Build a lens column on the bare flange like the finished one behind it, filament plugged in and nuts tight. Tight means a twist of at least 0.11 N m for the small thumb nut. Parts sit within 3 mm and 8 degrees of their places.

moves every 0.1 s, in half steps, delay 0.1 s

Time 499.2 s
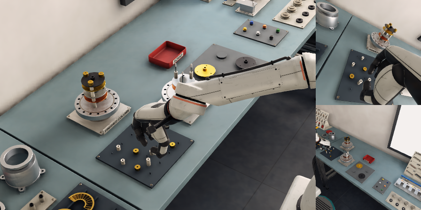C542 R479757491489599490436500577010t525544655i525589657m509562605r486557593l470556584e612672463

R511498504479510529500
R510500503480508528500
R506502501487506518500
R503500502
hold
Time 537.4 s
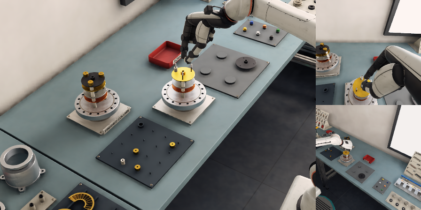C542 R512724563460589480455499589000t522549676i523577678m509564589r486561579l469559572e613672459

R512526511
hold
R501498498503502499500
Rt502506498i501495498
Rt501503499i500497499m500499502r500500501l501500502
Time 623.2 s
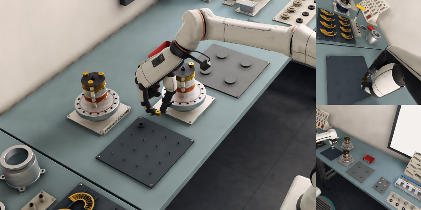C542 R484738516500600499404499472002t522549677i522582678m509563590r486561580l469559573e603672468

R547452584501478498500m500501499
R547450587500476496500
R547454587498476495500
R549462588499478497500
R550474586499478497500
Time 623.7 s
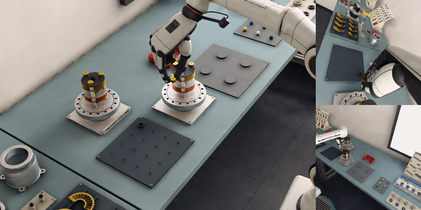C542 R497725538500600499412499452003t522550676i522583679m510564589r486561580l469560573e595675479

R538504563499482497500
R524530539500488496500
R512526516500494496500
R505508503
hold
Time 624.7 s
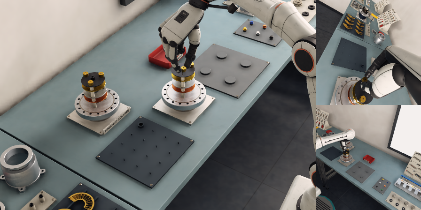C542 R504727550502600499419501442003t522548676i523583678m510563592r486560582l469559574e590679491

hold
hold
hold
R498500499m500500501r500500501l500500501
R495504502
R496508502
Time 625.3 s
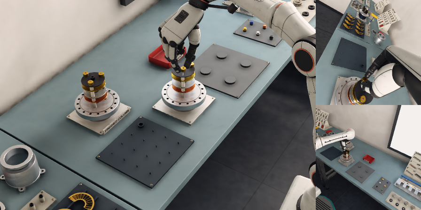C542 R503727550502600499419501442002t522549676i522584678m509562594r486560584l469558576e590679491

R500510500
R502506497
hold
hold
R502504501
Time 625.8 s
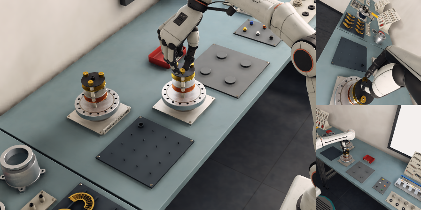C542 R503729551502600499419501442003t522549677i522583678m509562594r486560584l469558576e590679491

R502510501500504500500
R500510500500524500500
R501502498500548500500
R501498498501560503500t501506498i501496499
R501500498502562504500t501507498i501495499m500501499r500500499l501500499
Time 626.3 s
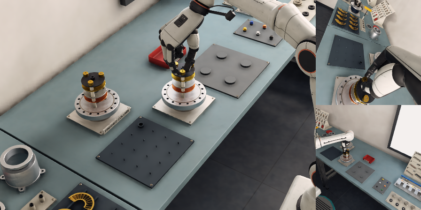C542 R503731552502600498409501458003t522548677i522582678m509562594r486560584l469558576e593677487

R500500496503562502500t502509498i501494499m500501497r499501497l501501498
R500498496502558501500t502510497i500494498m500501497l500501497
R498498495502536501500t503511497i501493498m500501497r500501497
R498500495503512502500
Rm500500498r500501498l500500499
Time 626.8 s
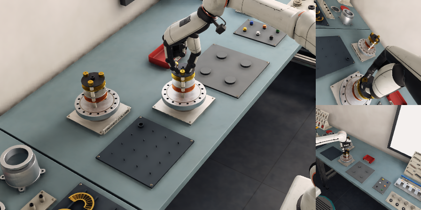C542 R503731553501600498400501507003t520548676i523581678m509564591r486560581l469559574e602673473

Rt504511497
Rt503508498i500495498
R502496492t501503499i500498499m500500501r500500501
R506494490t500499500i500501500l500500501
Ri500501500
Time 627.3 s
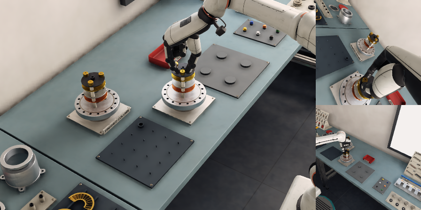C542 R504731553500600499400501507004t519547676i522582678m509564590r486561580l468559573e603673472

R505498491
R517502478t500499500i500499500
R530504467t500498500i500500499l501500500
R522500490t500499500
R506498526i500497499
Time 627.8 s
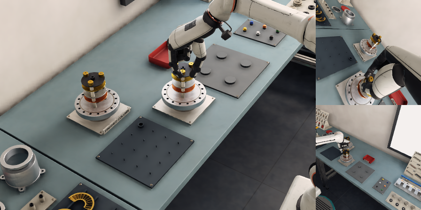C542 R507732548500600499400500507008t520545676i523585678m509564591r486561581l468559573e607672467

R507500545i500499500
R514498556
R489500551
R453500522i500487497
R456498484i500498499m500499503r500499502l501499502
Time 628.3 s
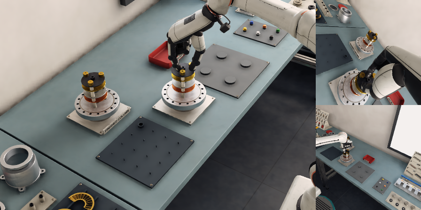C542 R505731557500600498400500507007t520545676i523584678m509564590r486561581l468559573e603673474

R486496460t501501500i499503500m500501505r500500504l500499502
R494498453m499498510r500498504l501497505
R492496454t507504500r500499503
R518500464t509509499r500499503l501498504
R549500486t505510498r500500503l501500502
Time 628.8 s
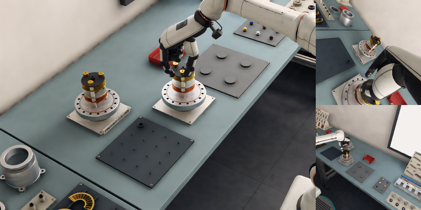C542 R500731548501600499400501507009t520543677i522587678m509561600r486559586l469556579e603673471

R543498517t500502499m500500502r500500503l501500502
R513498537t499499500m500500503r500500503l501500503
R507502545t498498501r499500503
R514502549m500501502r500499502l500500502
R485502535i500493499r500499502
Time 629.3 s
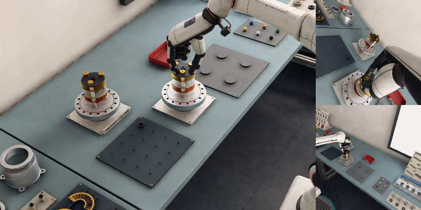C542 R507731554500600499400500507009t521547677i521592679m509562604r486559591l470555583e605672470

R448500514i501494499r500499501
R457500487i500499500r500499501l501500501
R487498465m500500501r500499501
R496500454
R494496453t506502499i500501500
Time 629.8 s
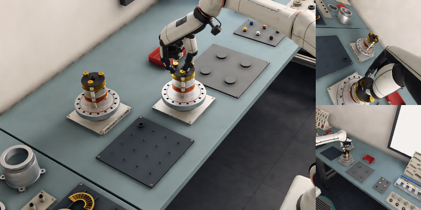C542 R501731553501600499400501507010t516543677i522586678m509562605r486557593l470555584e601673474

R522498464t508507499
R554496487t505508498
R546496517t501502500
R518496538t499500500
R508500546t498499500
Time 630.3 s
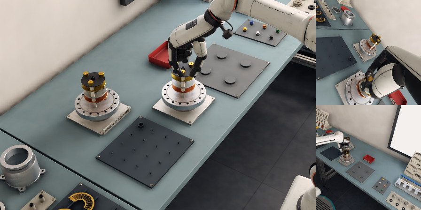C542 R507731548500600499400500507006t523547676i523587678m509562606r486557593l470555584e607672467

R512500553i499497499
R482500536i500491498
R448498514i500493498
R459500484i500499500
R488500461
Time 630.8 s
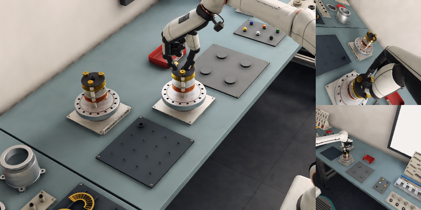C542 R501731557501600498400501507007t521545676i522585677m509562606r486557593l470555584e600673476

R497500452
R494498450t506502500i500501500
R520498461t509508499
R550500480t506510499
R545500514t501503500
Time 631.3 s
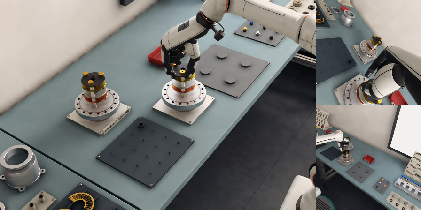C542 R503731547501600499400501507007t522546676i522586678m509562606r486557593l470555584e605672469

R515500538t499500500
R505502549t498499500
R511502554
R484500537t499499500i499493499
R448500510i500497500
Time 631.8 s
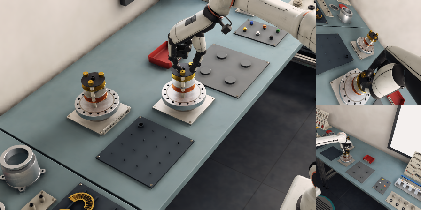C542 R507732556500600499400500507007t522547676i522588678m509562606r486557593l470555584e604673472

R460498482
R488498461i500501500
R495496451
R491494451t506503500
R520496465t507508499r500500501
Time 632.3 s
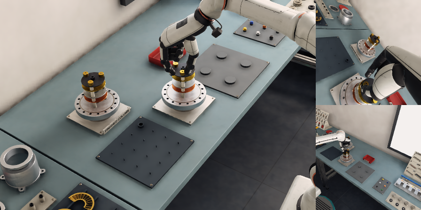C542 R500731550501600499400501507014t518539678i522586678m509562606r486557593l470555584e602673472

R551496487t504508499
R542496515t500502500
R514498536t499499500
R507504545t498498500
R513504551
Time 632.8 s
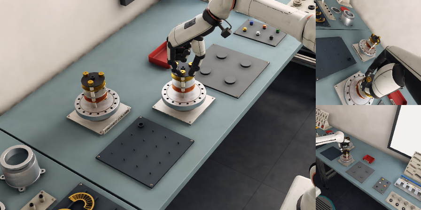C542 R506731549500600498400500507006t522547677i523587678m509562606r486557594l470555584e606672469

R485502538i500494499
R452498519i500493499
R460498489i500499500
R487498465
R493500455
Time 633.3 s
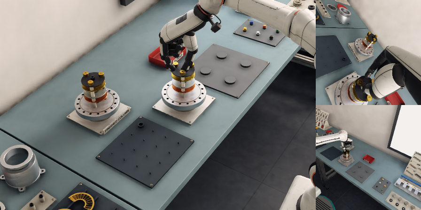C542 R501731556501600499400501507008t519545677i522586678m509562606r486557594l470555584e600673476

R493498452
R522500462t510508500
R552500481t509513498
R545498514t502505499
R517498535t499500500
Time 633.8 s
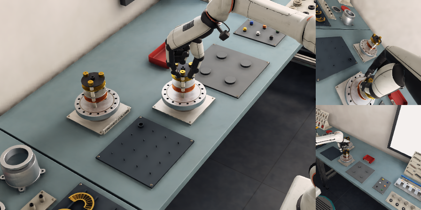C542 R507731548500600499400500507005t524548676i522586678m509562606r486557594l470555584e606672468

R507502548
R517502556t498498500
R517502535i500492498
Ri500497499
Ri499499500
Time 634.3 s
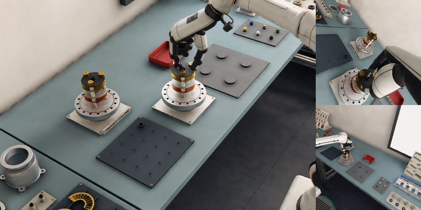C542 R508731557499600498400499507007t521546676i522587678m509563606r486557594l470555584e603673473

hold
R504510500
R489510499
R456510500
R444508489
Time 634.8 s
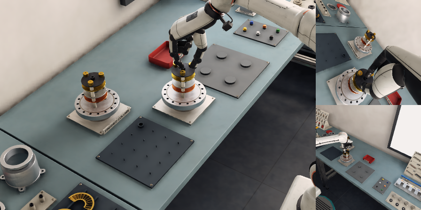C542 R507730559499600500400499508006t521546676i522586678m509562606r486557594l470555584e603673473

R470504472i500501500
R492502457
R491500451499500502500
R500496456t507505500
R534498469t509511499
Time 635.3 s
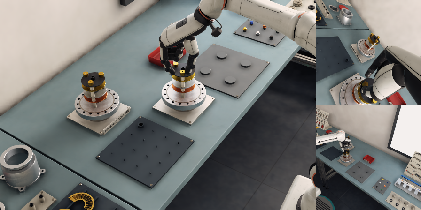C542 R500731550501600499400501507016t516537678i522586678m509562606r486557594l470555584e602673473

R550498496t506510499
R530500524t501501500
R510500540t498499500
R513500551t497498500
R506500547i500494499
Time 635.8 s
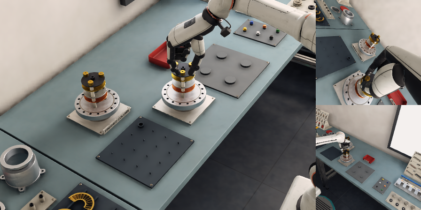C542 R506731552500600498400500507008t522547677i522592679m509562606r486557594l470555584e605672470

R469500526i500495499
R451500502
R473500475i500501500
R494500458
R493502452t502501500
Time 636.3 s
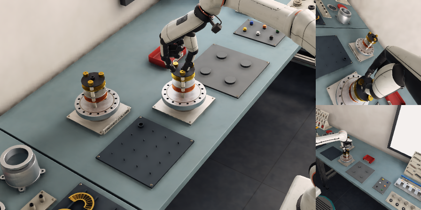C542 R501731556501600498400501507008t520545677i522586678m509562606r486557594l470555584e601673475

R501500454t507503500
R534502473t507508499
R550500501
R529500526t500501500
R508500539t499499500
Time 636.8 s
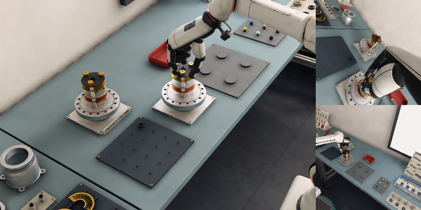C542 R507732549500600499400500507007t523547677i522588679m509562606r486557594l470555584e606672468

R512500548i499498499
R503502543
R465504521i500496499
R448500498
R471500474
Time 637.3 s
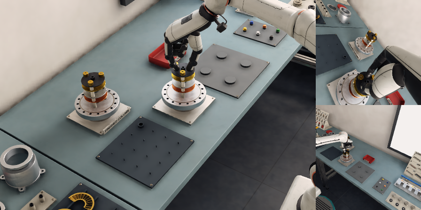C542 R502732557500600498400501507009t522544677i522586678m509562606r486557594l470555584e601673475

R493498459
R492498454i500501500
R500498459t505505499
R535498474t505509498
R554498498
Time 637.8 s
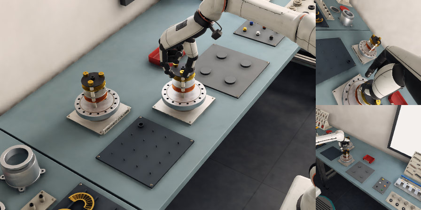C542 R501732548501600499400501507008t521545677i522587678m509562606r486557594l470555584e603673471

R535500524t500501500
R510500540t499499500
R510500552t499499501i499498500
R501500547i499493499
R466500524
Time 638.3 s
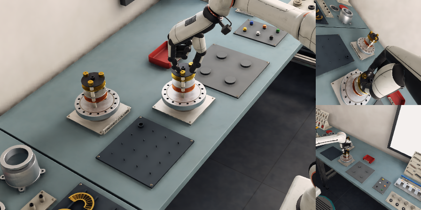C542 R507731556500600498400500507008t522546677i522588679m509562606r486557594l470555584e604673471

R450500499i500499500
R474500474i500501500
R494500458
R492498449
R500498456t505504499
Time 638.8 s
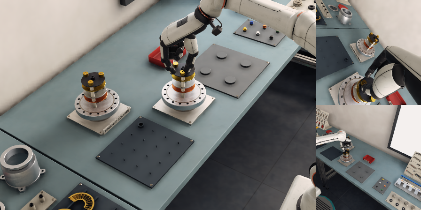C542 R501731552501600499400501507012t517541678i522586678m509562606r486557594l470555584e602673474

R534496473t505508498
R550496496
R529496521t500501500
R505500540t499499501
R509502549
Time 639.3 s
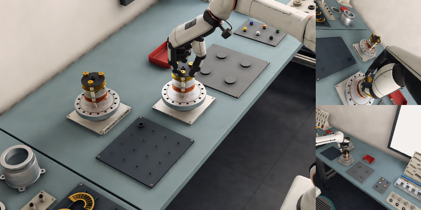C542 R506731549500600498400500507006t522547676i523587678m509562606r486557594l470555584e606672468

R504502546
R471500527i500493499
R454498499i500497499
R476500473
R495500456i500501500
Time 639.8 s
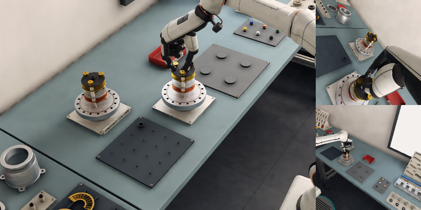C542 R501731556501600498400501507007t520545677i522585678m509562606r486557594l470555584e600673476

R492500449
R501500454t510503499
R532498472t509510498
R548496500t503504499
R527496525t499500500
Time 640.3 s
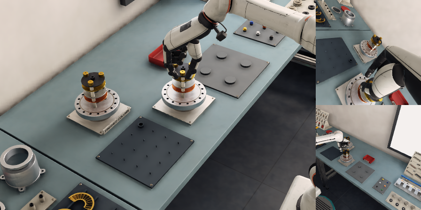C542 R505731547500600499400501508006t523547676i522586678m509562606r486557594l470555584e606672468

R507500541
R511502550
R505504551i498501500
R471506532i499494498
R451500502i500496499
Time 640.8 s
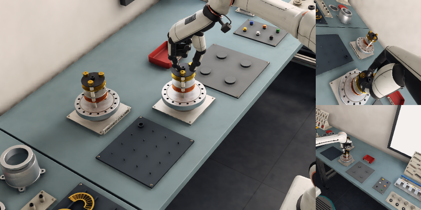C542 R506731557500600498400500507007t522547676i522588678m509562606r486557594l470555584e603673473

R471498474t499500500i500499500
R494498458
R494500450
R502500453t508503500
R533502466t510509499
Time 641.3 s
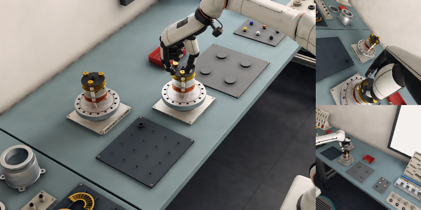C542 R501731549501600499400501507013t517540677i522586678m509562606r486557594l470555584e603673472

R550498494t504505499
R529496521t500501500
R507500541t498499500
R506504550
R516504553i498504501
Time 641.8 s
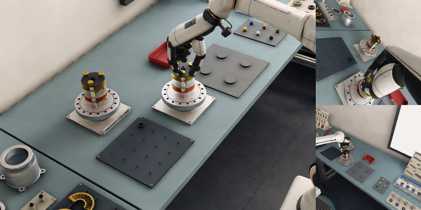C542 R506730550499600497400499507005t522547676i524584677m509562606r486557594l470555584e606672469

R517514535
hold
hold
hold
R469504506
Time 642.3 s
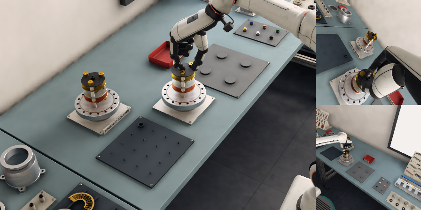C542 R508730556499600498400500508007t521546676i522587678m509563606r486557594l470555584e604673472

R443504507i500499500
R456504489
R487498465
R496502454
R491500456
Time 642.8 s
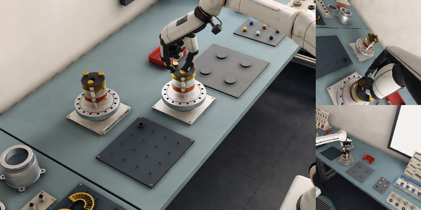C542 R501731553501600499400501507010t515543676i522586678m509562606r486557594l470555584e601673474

R505502482t510506500
R523498513t508509499i499502500
R525496521t504506499
hold
Rt498499500
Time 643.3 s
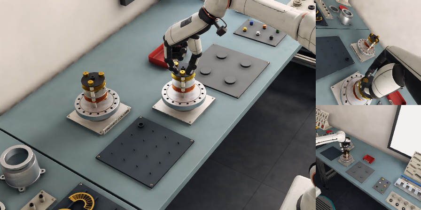C542 R504731552500600498400500507007t524547676i522588678m509562606r486557594l470555584e604673471

Rt497498500
hold
hold
R503478499
R503462499
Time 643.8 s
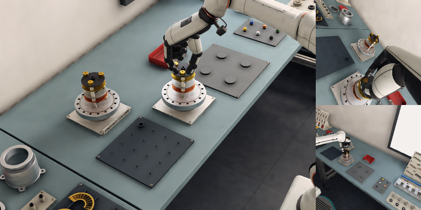C542 R504731552500600498400501507008t522545676i522588678m509562606r486557594l470555584e603673472

R503470499
hold
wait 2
R501498498
Rt499498501i499503501
Rt499485503i499518503
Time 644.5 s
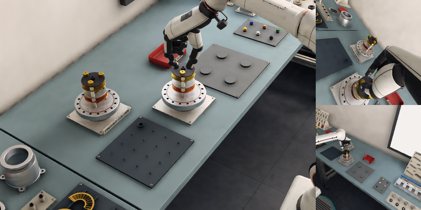C542 R504726552500600498400501507009t522545676i522588678m509562606r486557594l470555584e603673472

Rt499465503i498539502
Rt500451499i499545498
Rt501461497i501539495
Rt501475496
Rt500489497
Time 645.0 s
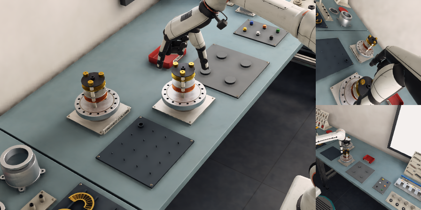C542 R504726552500600498400501507091t521491677i521645677m509562606r486557594l470555584e603673472

hold
hold
R500502500500486500500t500506501i500494501
R500504500500470500500t500512501i500488501
R499508502500464500500t500516501i500490500
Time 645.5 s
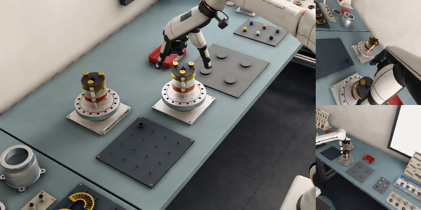C542 R504726552501600499400501500091t521489676i521640679m509562606r486557594l470555584e603673473

R499508502500466500500t500513500i500493498
R500506500498466499500t500513500i500492499
R500506500498464499500t500513500i500488500
R500508500498464499500t500513500i500486500
R500508500498466499500t500511499i500487498
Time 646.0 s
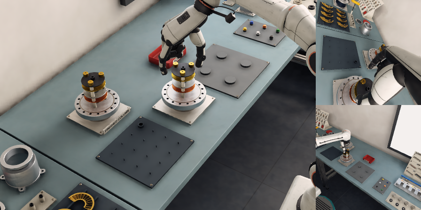C542 R503728551501600499406501467059t521512677i522622678m509562606r486557594l470555584e597675482

R500506500498466499500t500509494i500487489
R498506499498466499500t500509487i501487481
R498508499498466499500t500507487i502489483
R498506499498468499500i502490491
R500502500498480499500t502507490i502491497
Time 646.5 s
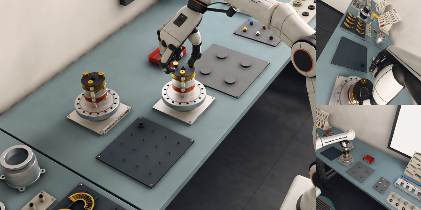C542 R502730550501600500421500438031t522528663i523599658m509562606r486557594l470555584e590679491

R501500498t503511492
Rt502510495i500497500
R504498498500500500500t501507499
R503498499t499495502i500498499m500500499r500500499
Rt500499500i500499500m500499500
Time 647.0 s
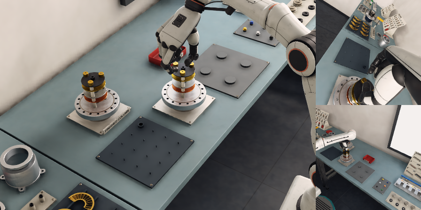C542 R502731550501600499425500434015t524540655i524592657m509562605r486557594l470555584e588681494

Rt500500499i500499500
Rt500505498i500497500m500500498r500501498l500501499
Rt500502500i500499500m500501500r500501500l500501500
Rt501503500i500501500r500500501l500500501
R501500498
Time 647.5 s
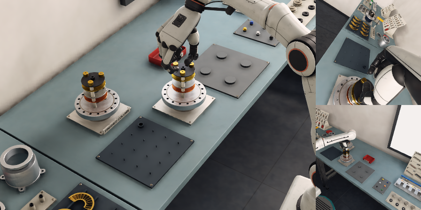C542 R502731550501600499425500434014t524540655i525590656m509562604r486558593l470556584e588681494

R503518499t500501500
R504536498t500501500i500498500
R504528498t500504500i501495500
hold
Rt500504500i501495500
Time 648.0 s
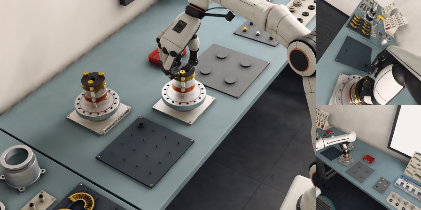C542 R503736550501600499425501434010t525544655i525588656m509562605r486557594l470555585e588680493

Rt500503500i500495500
Ri500495500
Rt500503500i500495500
R500500500t500498500i501495500
R500500500500504500500t500502499i500498499
